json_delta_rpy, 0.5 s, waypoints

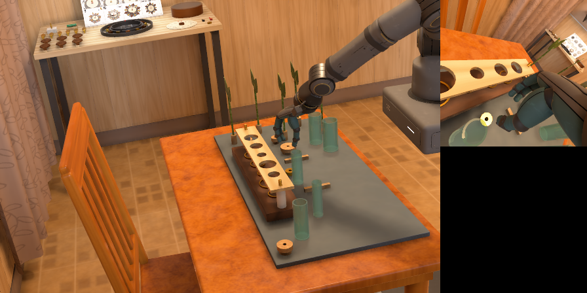R 469 -4 117, 7 4 -100, 53 -85 0, 38, tips 13 14 104, 18 65 106, 3 65 105. Base. Camera 752 1483 845, -6 -90 -43, -99 12 -11

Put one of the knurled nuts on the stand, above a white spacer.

{"arm": {"position": {"x": 0.2, "y": 2.6, "z": -93.6}, "rotation": {"roll": 0.0, "pitch": 0.0, "yaw": 0.2}, "grip": 0.46, "thumb": {"thumb_x": 0.1, "thumb_y": -0.2, "thumb_z": 0.0}, "index": {"index_x": 0.0, "index_y": -0.4, "index_z": 0.0}, "middle": {"middle_x": 0.0, "middle_y": -0.1, "middle_z": 0.0}}, "base": {"forward": 0.2, "left": 0.1, "turn_left": 0.0}}
